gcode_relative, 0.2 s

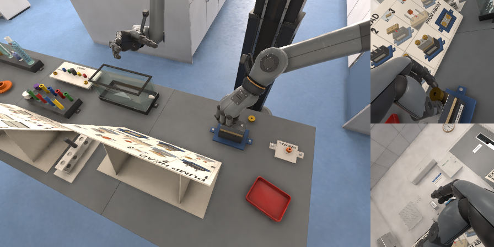R 473 -253 1077, 30 94 16, 84 -34 42, 96, tips 17 -13 122, 29 106 123, 6 107 125, -18 107 121. L 446 76 889, 0 2 -100, -92 39 1, 12, tips 17 -27 123, 25 -67 125, 6 -44 75, -13 -40 67. Base. Camera 783 196 1420, -39 -37 -85, -58 81 -8

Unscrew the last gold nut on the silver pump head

T2 G91 G1 X0.0 Y0.0 Z0.0 A0.0 B0.0 C8.8 S9.1
T2 M100 (index) -0.8 -0.4 -0.5
